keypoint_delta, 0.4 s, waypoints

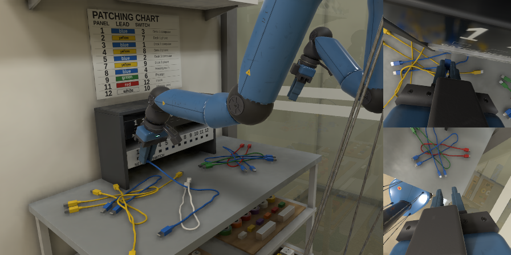R 374 176 1159, -33 92 21, 14 -17 97, 24. L -162 332 956, -32 90 30, 69 0 73, 14. Base. Camera 437, -1 24 97, 100 4 0

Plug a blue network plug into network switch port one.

R500500500 L489500510489500491508500511 B500500500
